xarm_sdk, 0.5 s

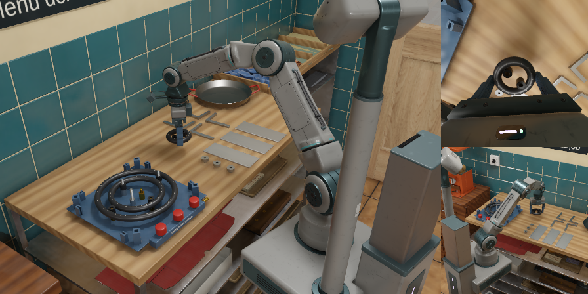R 642 66 77, 0 0 -100, 83 -56 0, 87. Base. Camera -450 825 845, 64 -56 -53, -65 -76 0
arm.set_servo_cartesian([641.7, 66.0, 76.8, -179.9, -0.2, 56.0])
arm.set_gripper_position(674)
base.move(0.0, 0.0, 0.0)

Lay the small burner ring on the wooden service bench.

arm.set_servo_cartesian([666.5, 22.7, 13.5, -180.1, 0.0, 55.2])
arm.set_gripper_position(632)
base.move(0.0, 0.1, 0.0)
